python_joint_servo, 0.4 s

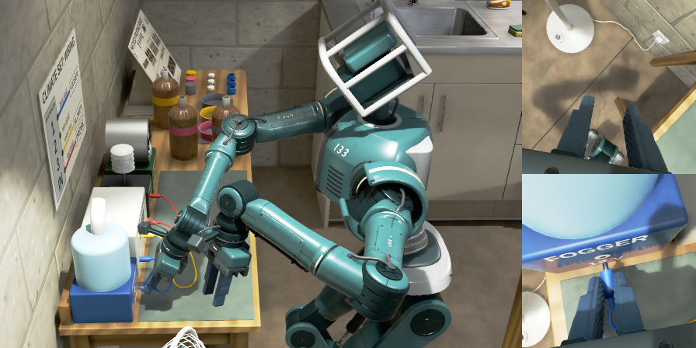R joints 87 -11 -109 61 -116 66 -97, 567 113 52, 51 -1 -86, -1 -100 0, 11. L joints 118 79 -99 117 -91 98 -113, 405 384 251, 23 13 -97, 49 -87 0, 30. Torso joints 329. Base. Camera 378 1468 1162, -5 -86 -51, -100 4 2
right.servo_j([1.519, -0.195, -1.908, 1.059, -2.017, 1.146, -1.685])
right.gripper.move(0.011)
left.servo_j([2.054, 1.372, -1.726, 2.048, -1.584, 1.709, -1.974])
left.gripper.move(0.030)
torso.move(0.329)
base.move(0.000, 0.000, 0.000)

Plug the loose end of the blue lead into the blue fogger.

right.servo_j([1.509, -0.211, -1.904, 0.996, -2.003, 1.129, -1.732])
right.gripper.move(0.000)
left.servo_j([2.053, 1.371, -1.727, 2.047, -1.584, 1.709, -1.974])
